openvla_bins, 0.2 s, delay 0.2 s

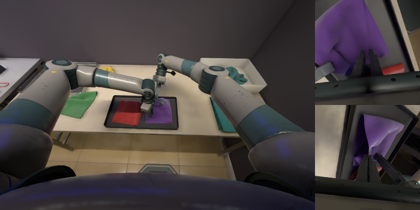R -15 -38 777, -21 92 34, 16 38 -91, 2. L -46 63 758, 1 56 83, -37 77 -52, 13. Base. Camera 680, 0 -56 -83

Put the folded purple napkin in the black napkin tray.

128 128 128 128 128 128 0 129 127 129 128 128 128 14 128 128 128
